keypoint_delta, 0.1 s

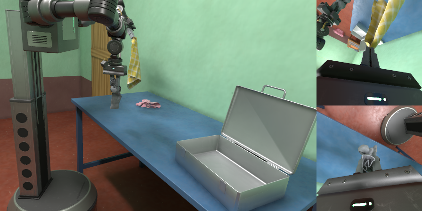R -199 288 1189, 0 100 1, -97 0 25, 16. L -155 36 1530, 48 67 -57, 60 23 77, 2. Base. Camera 541, 2 29 96, 100 -8 0

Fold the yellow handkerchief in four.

R500500500496500501505500499 L500501480501497498495494492 B500500500
